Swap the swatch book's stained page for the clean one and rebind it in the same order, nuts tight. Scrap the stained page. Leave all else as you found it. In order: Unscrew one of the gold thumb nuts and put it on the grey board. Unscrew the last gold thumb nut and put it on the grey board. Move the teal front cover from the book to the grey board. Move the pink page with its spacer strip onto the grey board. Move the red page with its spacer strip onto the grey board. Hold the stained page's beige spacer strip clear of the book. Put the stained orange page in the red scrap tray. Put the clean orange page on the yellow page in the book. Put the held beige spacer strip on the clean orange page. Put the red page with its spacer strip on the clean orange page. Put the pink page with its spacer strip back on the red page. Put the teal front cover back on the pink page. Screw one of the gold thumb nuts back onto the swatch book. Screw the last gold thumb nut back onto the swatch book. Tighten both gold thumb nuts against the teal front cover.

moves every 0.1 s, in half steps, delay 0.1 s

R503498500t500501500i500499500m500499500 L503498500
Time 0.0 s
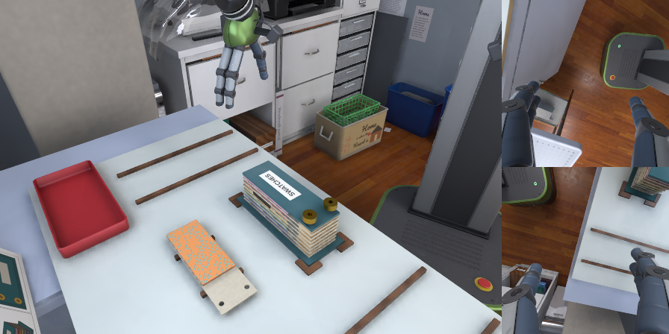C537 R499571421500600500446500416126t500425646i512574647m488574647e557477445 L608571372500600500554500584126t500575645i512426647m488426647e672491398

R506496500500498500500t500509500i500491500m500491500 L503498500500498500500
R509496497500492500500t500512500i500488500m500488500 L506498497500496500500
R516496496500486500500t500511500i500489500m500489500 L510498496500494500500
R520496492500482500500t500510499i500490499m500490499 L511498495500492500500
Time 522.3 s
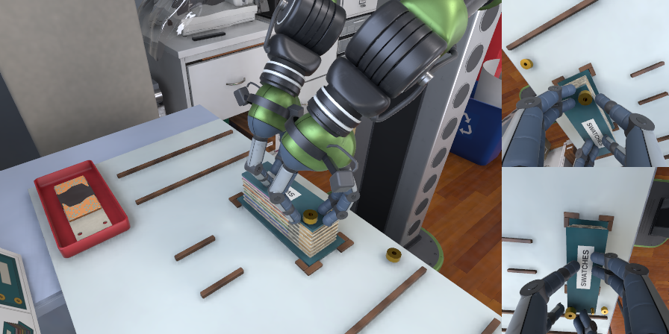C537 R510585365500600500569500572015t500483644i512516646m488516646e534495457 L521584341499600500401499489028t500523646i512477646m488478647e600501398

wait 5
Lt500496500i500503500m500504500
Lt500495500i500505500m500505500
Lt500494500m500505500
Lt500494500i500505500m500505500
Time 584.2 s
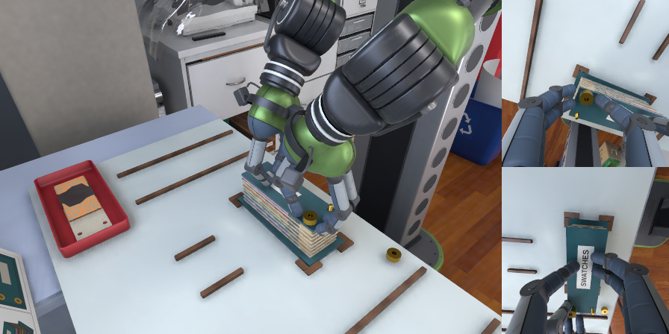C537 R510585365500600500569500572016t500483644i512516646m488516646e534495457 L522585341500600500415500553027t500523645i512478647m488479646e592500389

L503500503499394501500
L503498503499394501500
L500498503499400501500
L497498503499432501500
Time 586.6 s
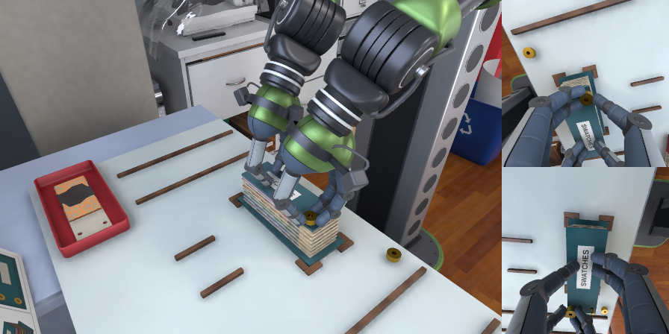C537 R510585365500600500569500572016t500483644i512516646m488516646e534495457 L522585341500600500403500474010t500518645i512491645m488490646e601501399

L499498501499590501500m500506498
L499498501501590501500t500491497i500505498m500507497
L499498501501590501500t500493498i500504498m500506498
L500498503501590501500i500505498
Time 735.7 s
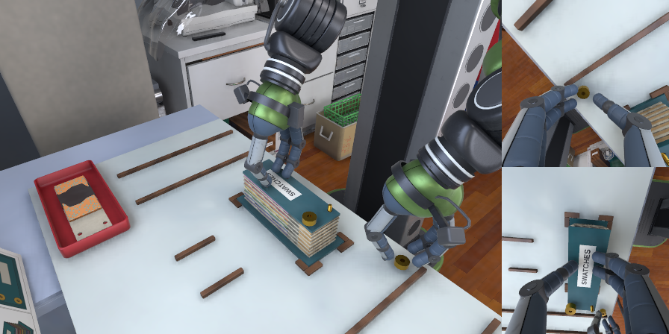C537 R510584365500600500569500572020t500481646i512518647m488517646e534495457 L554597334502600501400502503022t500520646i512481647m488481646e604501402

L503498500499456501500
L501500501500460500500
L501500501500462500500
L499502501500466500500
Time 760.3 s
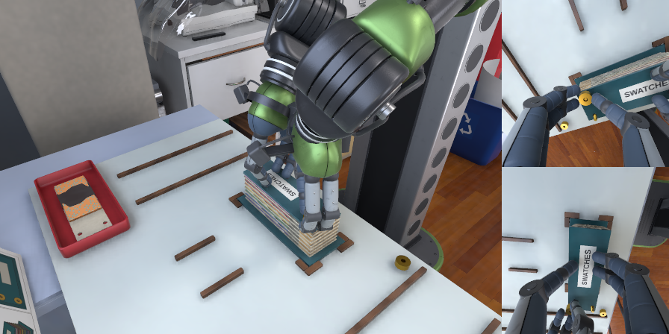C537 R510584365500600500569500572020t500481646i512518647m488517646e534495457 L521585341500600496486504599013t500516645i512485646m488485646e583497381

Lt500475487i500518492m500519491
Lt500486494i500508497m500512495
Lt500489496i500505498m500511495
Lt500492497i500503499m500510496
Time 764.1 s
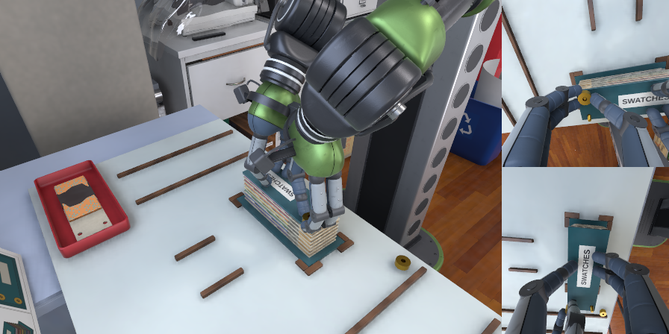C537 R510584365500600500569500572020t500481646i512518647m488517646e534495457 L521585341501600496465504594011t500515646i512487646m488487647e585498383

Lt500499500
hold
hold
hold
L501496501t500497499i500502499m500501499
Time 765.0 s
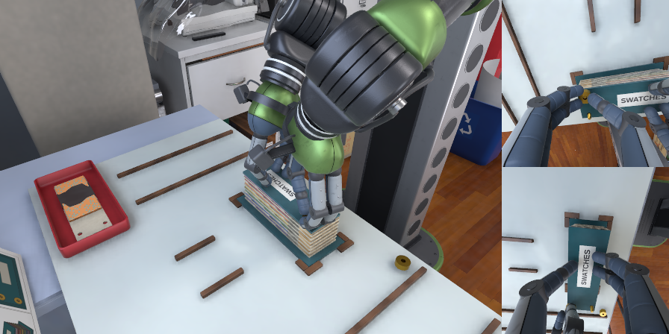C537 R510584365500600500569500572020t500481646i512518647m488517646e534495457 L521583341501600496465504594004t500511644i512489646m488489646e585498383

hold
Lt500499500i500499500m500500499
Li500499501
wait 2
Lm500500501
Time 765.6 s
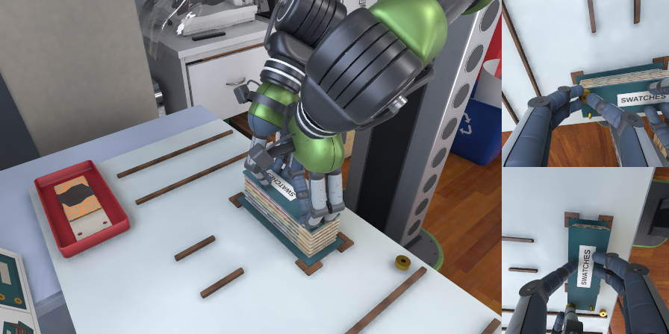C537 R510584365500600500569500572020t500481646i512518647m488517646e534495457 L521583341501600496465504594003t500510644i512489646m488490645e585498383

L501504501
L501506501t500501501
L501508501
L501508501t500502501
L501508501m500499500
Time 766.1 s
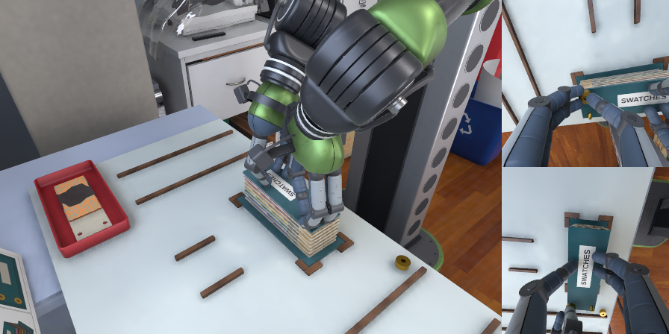C537 R510584365500600500569500572020t500481646i512518647m488517646e534495457 L520583341501600496465504594003t500510644i512489646m488490646e585498383

L501508501t500501501
L501510501t500502501i500499500
Lt500501501
Lt500502501
Lt500501501i500501500m500502500
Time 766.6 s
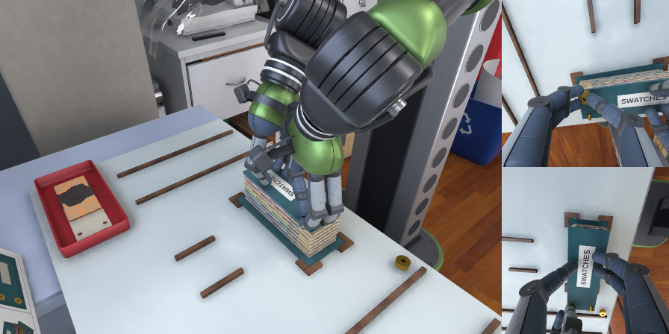C537 R510584365500600500569500572020t500481646i512518647m488517646e534495457 L520584341501600496465504594004t500509644i512489646m488488646e585498383

Lt500499500i500503499m500503499
Lm500503499
hold
hold
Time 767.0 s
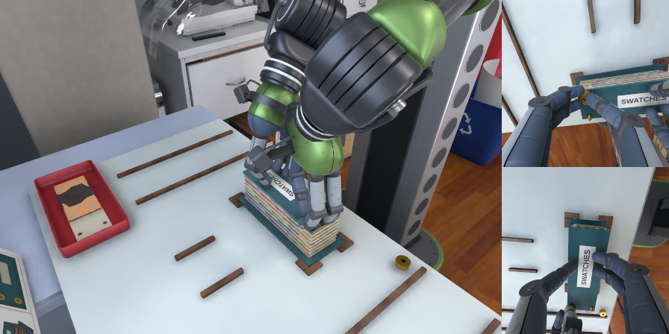C537 R510584365500600500569500572020t500481646i512518647m488517646e534495457 L520584341501600496465504594002t500509643i512491645m488489646e585498383

hold
Lt500498501i500501500m500503500
hold
Lt500498500
Lt500499500m500502499
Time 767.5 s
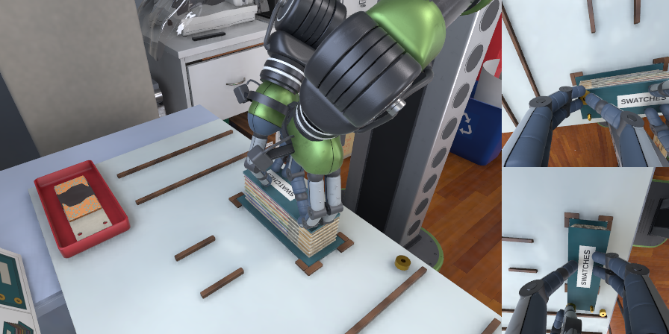C537 R510584365500600500569500572020t500481646i512518647m488517646e534495457 L520583341501600496465504594001t500509644i512492645m488490646e585498383

Lt500501500i500499500m500501499
Lt500500501i500498501m500501500
Lt500502501m500500501
hold
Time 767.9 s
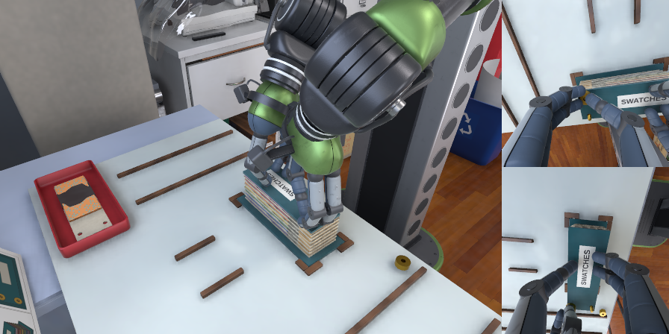C537 R510584365500600500569500572020t500481646i512518647m488517646e534495457 L520584341501600496465504594001t500509643i512491645m488490646e585498383

hold
Li500499500
hold
Lt500502501i500499500
Li500499500
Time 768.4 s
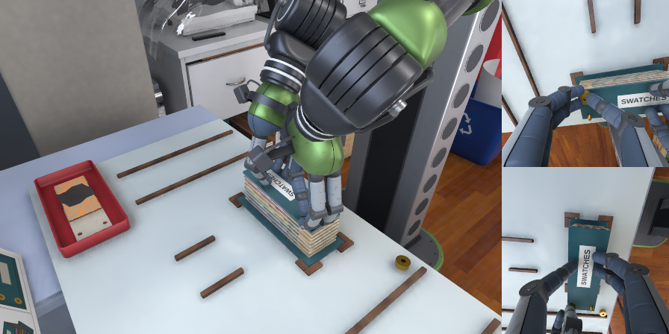C537 R510584365500600500569500572020t500481646i512518647m488517646e534495457 L520584341501600497465503594003t500510644i512490646m488489647e585498383

hold
Lt500501501
Lt500500501i500501500m500501499
Lt500499501i500502500m500502499
Lt500498500i500503499m500503498
Lt500499501m500502500
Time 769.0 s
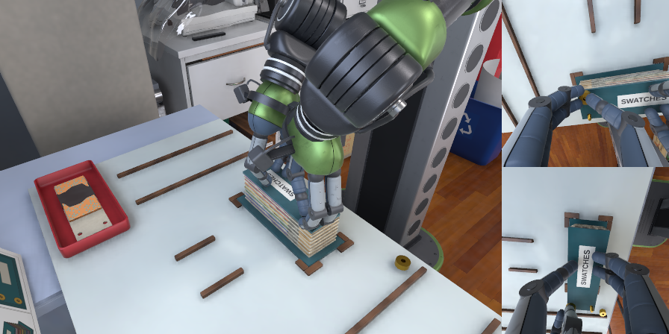C537 R510584365500600500569500572020t500481646i512518647m488517646e534495457 L520584341501600496465504594002t500509643i512490646m488489646e585498383

Lt500500501i500500499
Lt500501501i500499500m500501500
hold
Li500499501
Lt500503502i500498501m500499500
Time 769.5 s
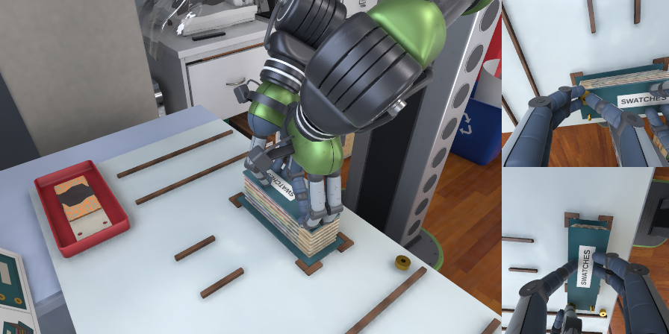C537 R510584365500600500569500572020t500481646i512518647m488517646e534495457 L520584341501600496465504594001t500509643i512491645m488490646e585498383

Lt500502501m500500501
Lt500503501m500499500
Lt500502501m500501500
Lt500501502
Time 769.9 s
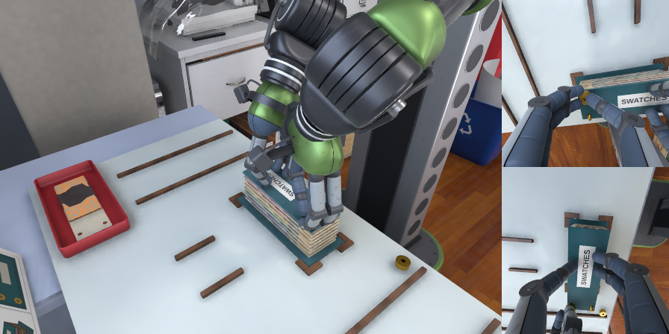C537 R510584365500600500569500572020t500481646i512518647m488517646e534495457 L520584341501600496465504594004t500510643i512489646m488489646e585498383

Lt500498501i500502499m500503499
Lt500496499i500504498m500505498
Lt500499500i500502499m500502499
hold
Lt500501501i500499501m500501500
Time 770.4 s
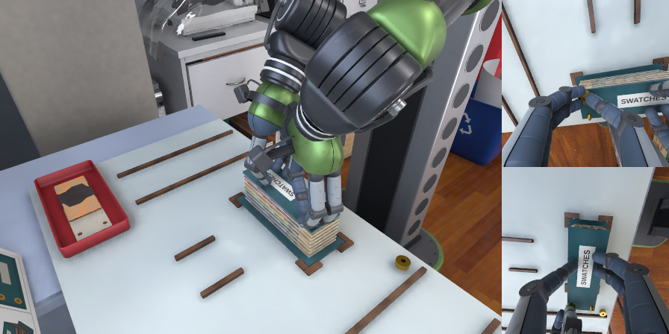C537 R510584365500600500569500572020t500481646i512518647m488517646e534495457 L520583341501600496465504594001t500509644i512492645m488490646e585498383

Lt500502501i500498501m500500501
hold
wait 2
Lt500501501
hold
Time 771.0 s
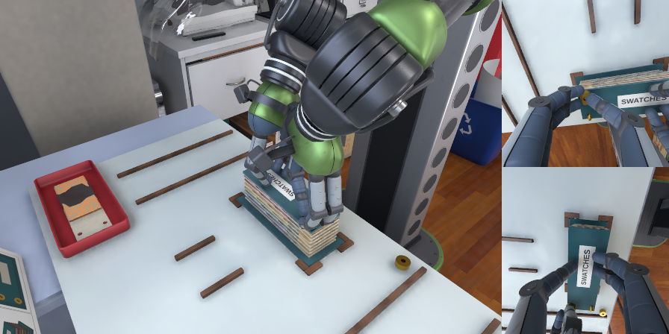C537 R510584365500600500569500572020t500481646i512518647m488517646e534495457 L520584341500600497465503594003t500510643i512490646m488489647e585498383

hold
hold
Lt500502501
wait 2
Lt500501501m500501499
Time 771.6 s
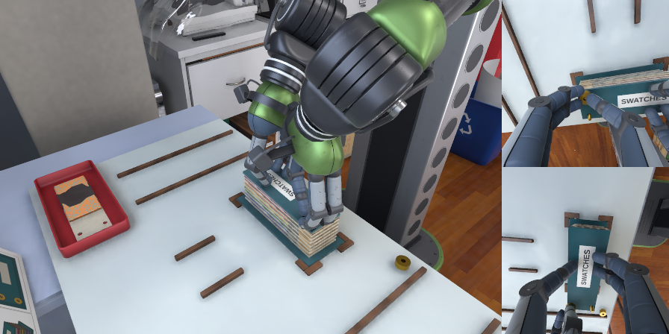C537 R510584365500600500569500572020t500481646i512518647m488517646e534495457 L520584341501600496465504594003t500510643i512490646m488489647e585498383

Lt500497500i500503499m500504498
Lt500496500i500504499m500505498
Lt500496500
Lt500497500i500502499m500504499
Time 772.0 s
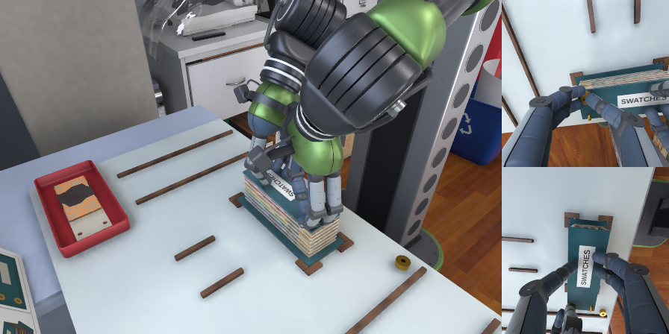C537 R510584365500600500569500572020t500481646i512518647m488517646e534495457 L520584341501600496465504594000t500508643i512492645m488490646e585498383

Lt500499500i500499500m500502499
Lt500500501m500501500
Lt500501501i500498501
Li500498501m500500501
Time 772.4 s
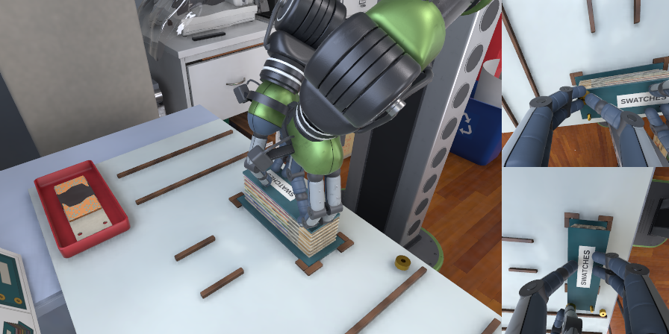C537 R510584365500600500569500572020t500481646i512518647m488517646e534495457 L520584341501600496465504594000t500508643i512492645m488491645e585498383

Lt500502501i500498501
Lm500499500
hold
Li500499500
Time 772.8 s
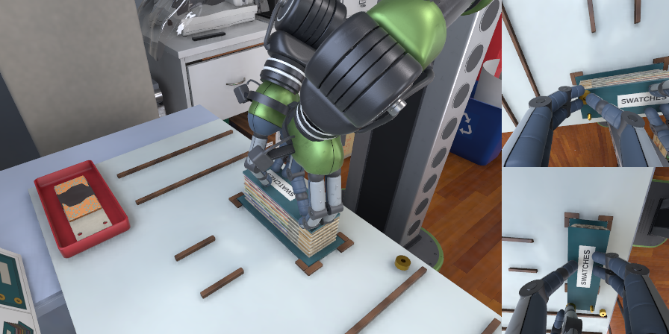C537 R510584365500600500569500572020t500481646i512518647m488517646e534495457 L520584341501600497465503594002t500510644i512490646m488490646e585498383

Lt500501501
hold
hold
Lt500499501i500501500m500502500
Li500502500
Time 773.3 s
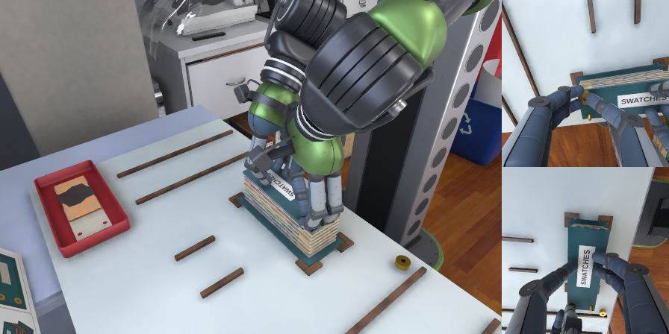C537 R510584365500600500569500572020t500481646i512518647m488517646e534495457 L520584341501600496465504594003t500509643i512490646m488489646e585498383

Lt500500501i500501500
hold
Lt500501501m500501500
Li500499500
hold
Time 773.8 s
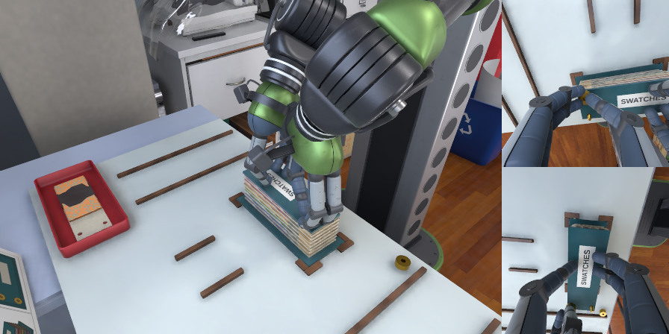C537 R510584365500600500569500572020t500481646i512518647m488517646e534495457 L520584341500600497465503594001t500509644i512491646m488490646e585498383

Lt500502501i500498500m500499500
hold
Lt500501501m500501500
Lm500501500
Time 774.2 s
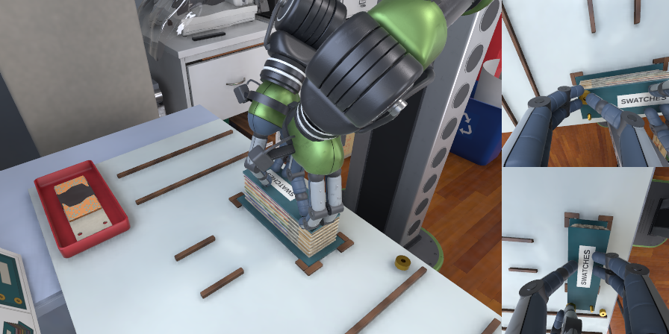C537 R510584365500600500569500572020t500481646i512518647m488517646e534495457 L520584341500600497465503594003t500509644i512489646m488489646e585498383

Lt500503501m500501500
Lt500502501
Lt500503501m500499500
Lt500500501i500501500m500501500
Lt500499500i500503499m500503499
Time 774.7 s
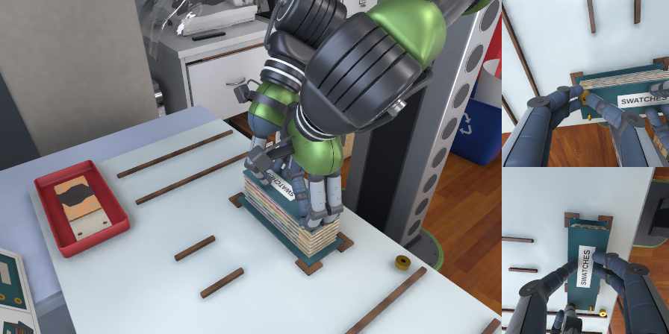C537 R510584365500600500569500572020t500481646i512518647m488517646e534495457 L520584341501600496465504594004t500510643i512489646m488489646e585498383

Lt500495499i500505498m500506498
Lt500496500i500504499m500504499
L501504501t500497500i500502500
L501502501t500498500i500500501m500502499
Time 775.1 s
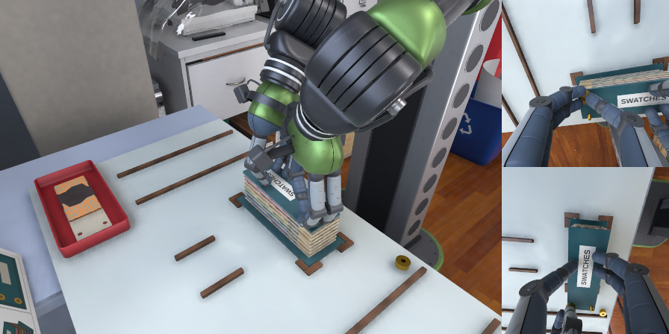C537 R510584365500600500569500572020t500481646i512518647m488517646e534495457 L520584341501600496465504594000t500508644i512493645m488490646e585498383

L503498503t500500501i500498501
L503496506t500501501m500501500
Li500498500
L501500507
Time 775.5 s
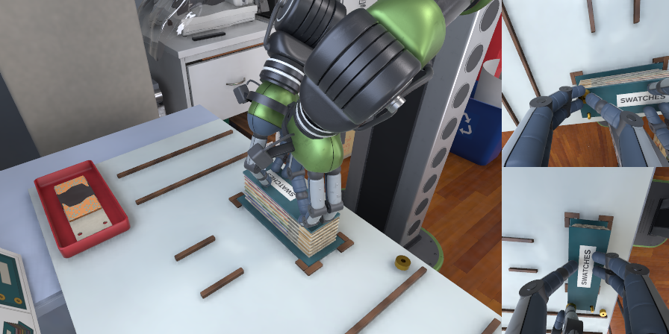C537 R510584365500600500569500572020t500481646i512518647m488517646e534495457 L521583341501600496465504594001t500509644i512491646m488490646e585498383

Lt500503500i500498500m500499500
Lt500503501
hold
hold
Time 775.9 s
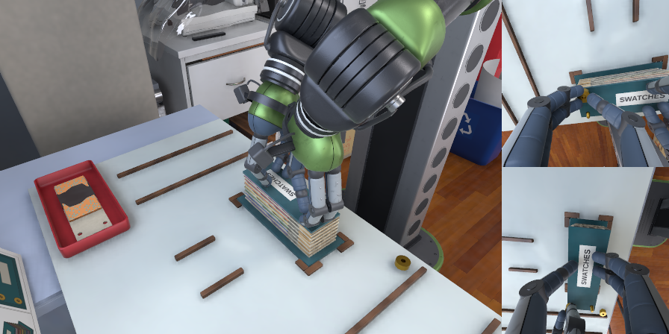C537 R510584365500600500569500572020t500481646i512518647m488517646e534495457 L521583342501600496465504594005t500511645i512489646m488489646e586498384

L500500503
hold
hold
L501504501t500498500i500501500m500502500
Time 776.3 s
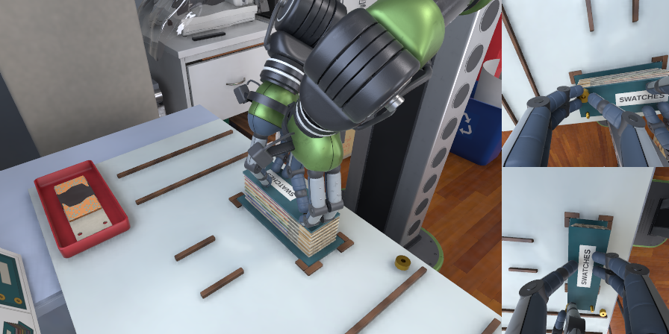C537 R510584365500600500569500572020t500481646i512518647m488517646e534495457 L521583342501600496465504594006t500512645i512489646m488488646e586498384

L501508501t500499500m500501500
Lt500498500m500502500
L501508501t500501500m500500499
L501510501t500499500m500501500
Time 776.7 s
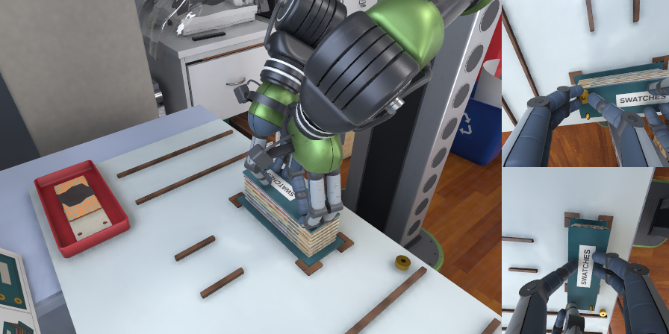C537 R510584365500600500569500572020t500481646i512518647m488517646e534495457 L521584342501600496465504594006t500511645i512489646m488489647e585498383

hold
L499508501
L500508503
hold
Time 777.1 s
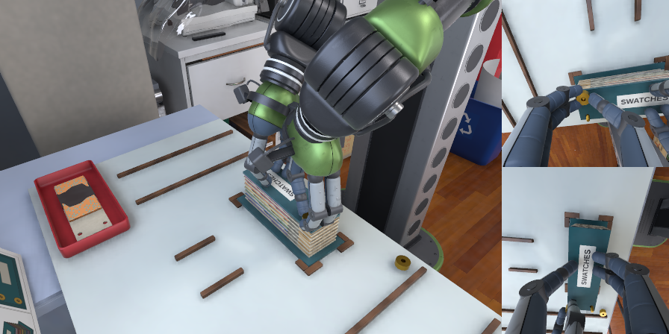C537 R510584365500600500569500572020t500481646i512518647m488517646e534495457 L520585342501600496465504594008t500513646i512487647m488488647e585498383

L501508501
hold
Lt500501500i500502499m500501499
hold
hold
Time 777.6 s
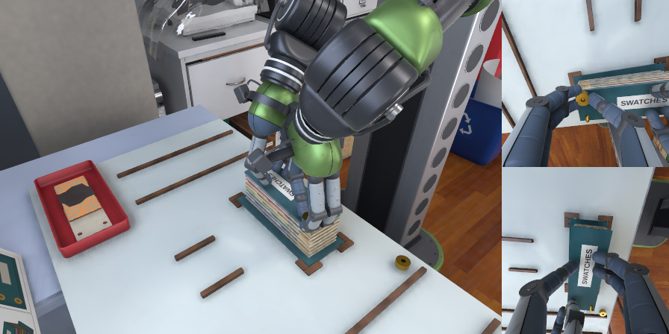C537 R510584365500600500569500572020t500481646i512518647m488517646e534495457 L520585342501600496465504594008t500512645i512486647m488488647e585498383

Lt500497499i500505499m500503499
Lt500493498i500507498m500506498
Lt500489496i500511497m500510497
Lt500487495i500512496m500511496
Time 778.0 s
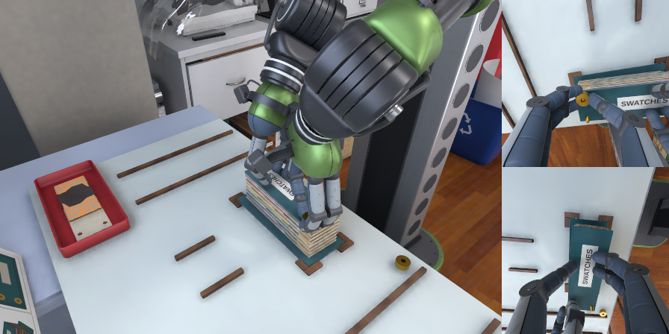C537 R510584365500600500569500572020t500481646i512518647m488517646e534495457 L520585342501600496465504594005t500511644i512488646m488489646e585498383

Lt500490496i500509497m500509497
Lt500494498i500504498m500507497
Lt500495499i500501500m500506498
Lt500499500i500497501m500504498
